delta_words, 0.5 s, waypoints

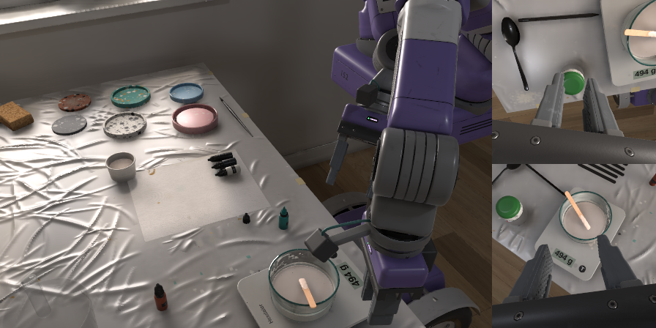R 165 496 579, -33 76 -56, -91 -9 41, 55. L 159 506 355, 0 100 0, -2 0 100, 26. Camera 704, -1 62 79, 100 1 0

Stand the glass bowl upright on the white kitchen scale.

done
